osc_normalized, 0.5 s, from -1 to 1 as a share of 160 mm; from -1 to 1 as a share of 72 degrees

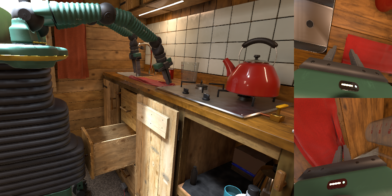R 776 -151 943, 44 4 -90, 90 8 44, 7. L 702 195 970, 16 1 -99, 9 -100 0, 50. Base. Camera 164 -1095 1117, 43 87 -25, 90 -43 4

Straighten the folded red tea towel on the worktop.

[-0.008, -0.008, 0.151, -0.006, 0.017, 0.000, 0.46, 0.000, 0.000, 0.000, 0.000, 0.000, 0.000, 0.08, 0.000, 0.000, 0.000]
